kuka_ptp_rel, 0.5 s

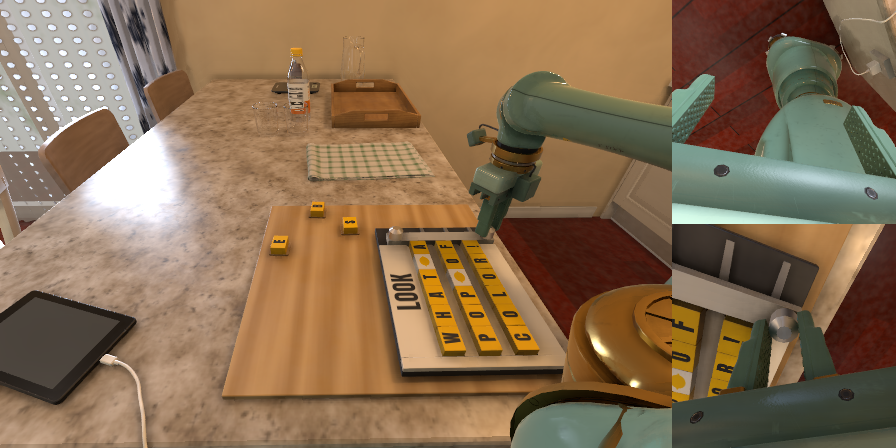R joints 86 111 -74 107 131 -110 -136, 294 -585 61, 1 0 -100, -19 -98 -1, 24. L joints 147 46 -86 114 -96 140 -156, 320 189 315, 0 0 -100, 0 -100 0, 110. Torso joints 275. Base. Head -45 36. Camera 154 -62 406, 57 -57 -59, -71 -71 0

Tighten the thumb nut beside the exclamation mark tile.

R: PTP_REL {A1 -0.58, A2 -0.01, A3 0.61, A4 0.04, A5 0.09, A6 0.03, A7 5.78}
R: GRIP(20.3)
L: PTP_REL {A1 0.09, A2 -0.01, A3 -0.01, A4 -0.06, A5 -0.01, A6 0.08, A7 -0.08}
